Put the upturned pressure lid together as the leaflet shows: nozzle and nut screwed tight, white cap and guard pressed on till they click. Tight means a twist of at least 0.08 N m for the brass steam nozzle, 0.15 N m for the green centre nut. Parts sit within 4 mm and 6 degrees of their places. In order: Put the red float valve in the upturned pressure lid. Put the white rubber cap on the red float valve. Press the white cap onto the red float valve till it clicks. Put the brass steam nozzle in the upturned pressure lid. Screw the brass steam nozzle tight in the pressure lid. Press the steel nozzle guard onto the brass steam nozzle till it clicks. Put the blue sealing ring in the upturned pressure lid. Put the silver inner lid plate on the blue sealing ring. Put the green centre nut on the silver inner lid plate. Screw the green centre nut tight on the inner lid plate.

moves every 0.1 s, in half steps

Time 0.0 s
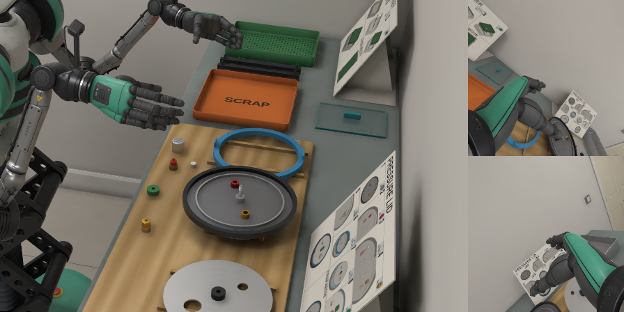C533 R475678572590527534540480411096t515488623i521606624m504606625r487607622l472604602e387747563 L498710710528513405404499472096t515512623i521394624m504394625r487393622l472396602e403767756

hold
B502495498
B506484494
B512470488
B516459483
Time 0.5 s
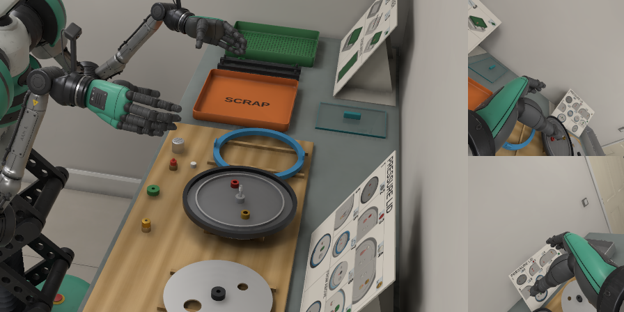C533 R474677561591527532538479410096t515488623i521606624m504606625r487607622l472604602e387747555 L501710699526512404403500474096t515512623i521394624m504394625r487393622l472396602e406767748

B518453481
B518453481
B516458483
B512470487
B506484493
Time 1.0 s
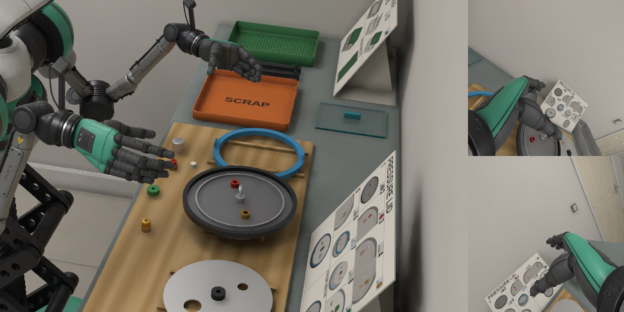C533 R474678529592527527532480407096t515488623i521606624m504606625r487607622l472604602e385747531 L509710665520514403402500480096t515512623i521394624m504394625r487393622l472396602e417767721

R498494513
hold
hold
hold
hold
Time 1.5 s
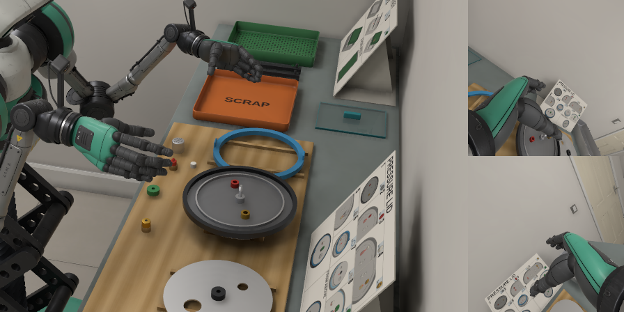C533 R473678530593527526532480408096t515488623i521606624m504606625r487607622l472604602e385747529 L508710666520513403402499480096t515512623i521394624m504394625r487393622l472396602e418767720

hold
hold
hold
hold
hold
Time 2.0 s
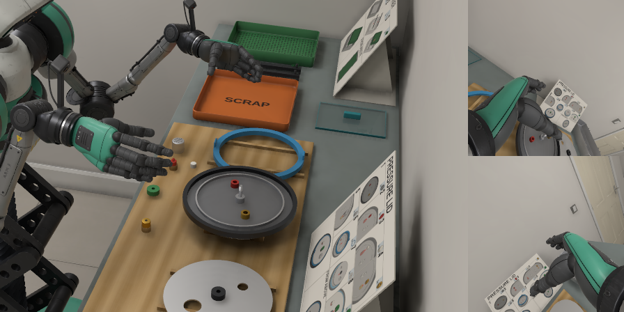C533 R473678530593527526532480408096t515488623i521606624m504606625r487607622l472604602e385747529 L508710666520513403402499480096t515512623i521394624m504394625r487393622l472396602e418767720

Lm500503500
Li498500500m500520498r500513502l500503502
Li496500500m500547483r501546492l502524507
Li495500500m502554459r502560468l506556494
Lm503536455r502546450l507559464
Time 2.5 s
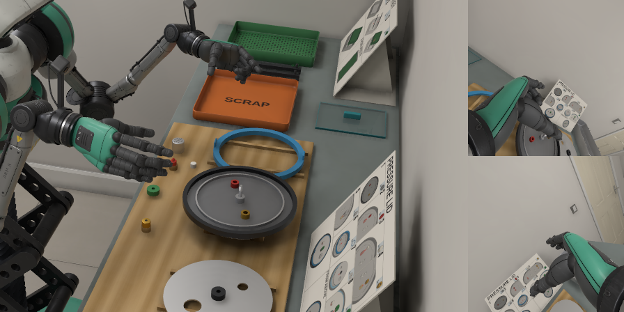C533 R473678530593527526532480408096t515488623i521606624m504606625r487607622l472604602e385747529 L508710666520513403402499480074t515512623i516395624m505451594r488451600l476442603e418767720

Li498500500m502513470r502518458l504534454
Lr501503478l501506469
Ll500499488
Lt500499500i500501500m500500499r500500497l500500495
L490512501512504492500t500494502i500507502
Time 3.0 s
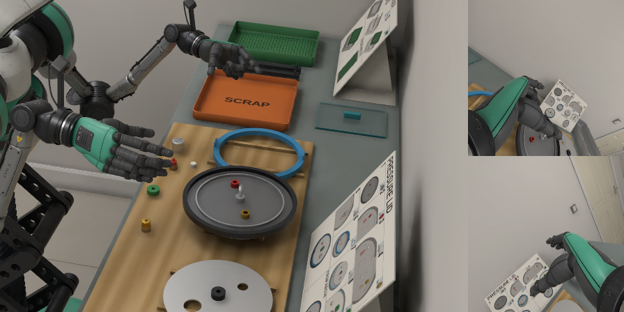C533 R473678530593527526532480408096t515488623i521606624m504606625r487607622l472604602e385747529 L508710666519514403402500481070t515511623i515396624m506456575r490460567l478461560e418767720

L475530502529508480500t500489501i500511501r500500499
L467540502543512472500t500485501i500515501
L465540501550516467500i500512500
L466538498552516467500t500490500i500512500
L470536497552516467500t500489500i500511500
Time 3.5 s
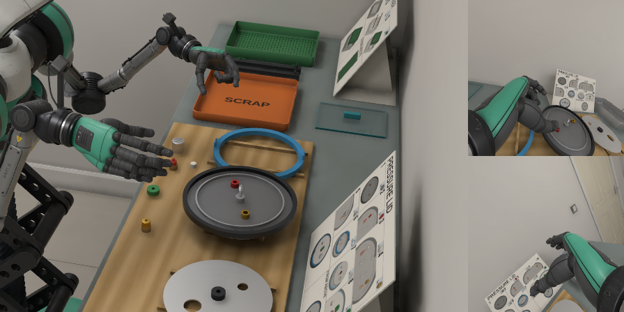C533 R473678530592527526532480408096t515488623i521606624m504606625r487607622l472604602e385747529 L499722667517549414405533500041t515493625i515417626m506456575r490460566l478461560e410765730

L472536496550518467500t500489500i500511500
L472534498549522468500t500490500i500512500
L475532500548526466500t500491500i500505500
L479530498548526466500t500491500i500505500
L480532498548526466500t500498499i500506499m500500499
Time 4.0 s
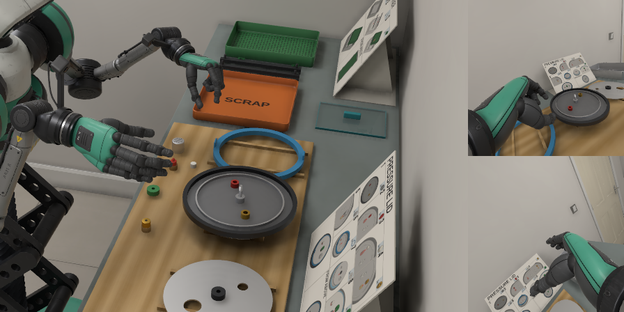C533 R473678530592527526532480408096t515488623i521606624m504606625r487607622l472604602e385747529 L493733667522577440424552539019t515477625i515430626m506456575r490460566l478461560e406760740

L482534497549526468500i500501500
L485534499546530466500t500499500i500502500e501478523
L485532499544534467500t501488498i501510498m500500499r500500498l501499499e502480518
L487534498542534468500t500500501i499500500r500500499
L487534500542536466500t499500500m500500501r500500501l501500500
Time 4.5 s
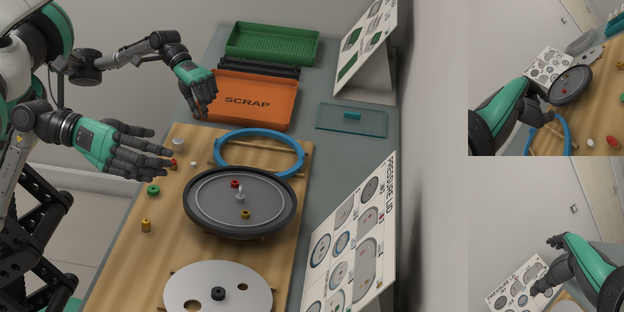C533 R473678530593527526532480408096t515488623i521606624m504606625r487607622l472604602e385747529 L489743668535588467458546578013t515474624i515435625m506456573r490460565l479461559e406754747

L485538500540538466500t499503501r500500501l500500501
L483538499540538468500i500498500
L477540499538540469500
L473542500534542468500
L465548501532544469500
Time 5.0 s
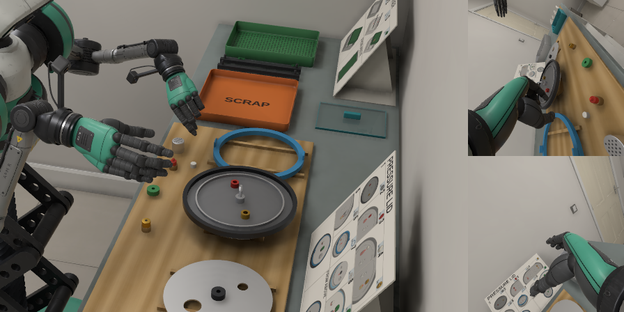C533 R473678530592527526532480408096t515488623i521606624m504606625r487607622l472604602e385747529 L484754668552583480503521598016t515475625i515432625m506456574r490460566l479461560e404749752

L456552499530544469500
L451552499526538475500
L451550499520528483500
L462544499512516490500
L477534499505506496500
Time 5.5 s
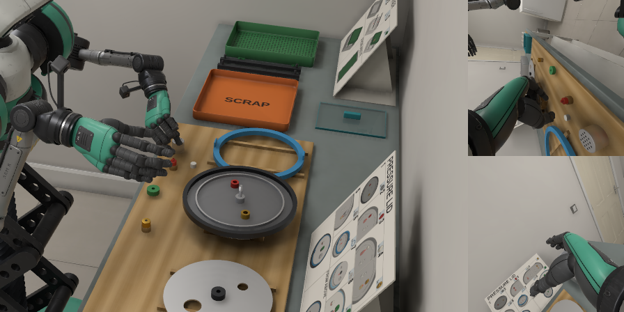C533 R473678530593527526532480408096t515488623i521606624m504606625r487607622l472604602e385747529 L472767668562576479531501595016t515475625i515432625m506456574r490460566l479461560e394747755

L489520499
L496508499
hold
L500500500
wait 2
L501516497
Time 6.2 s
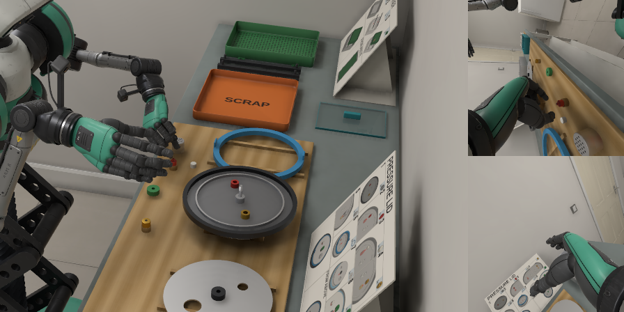C533 R473678530593527526532480408096t515488623i521606624m504606625r487607622l472604602e385747529 L472769668561576480531500595016t515475625i515432625m506456574r490460566l479461560e393747755

L505530494
L503532497
L502526499
L500520500
L500512500
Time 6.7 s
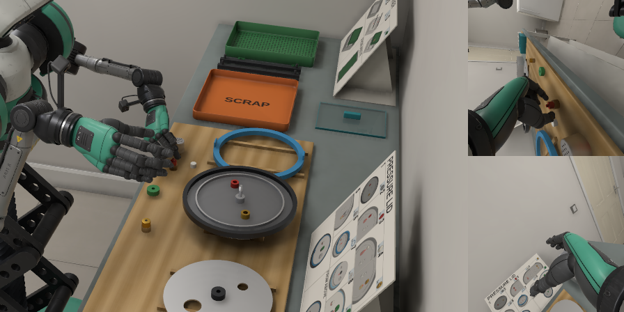C533 R473678530592527526532480408096t515488623i521606624m504606625r487607622l472604602e385747529 L472777667561576480531500595016t515475625i515432625m506456574r490460566l479461560e392749754

L500506500
hold
hold
hold
L497500499t500494500i500504500
L497502499
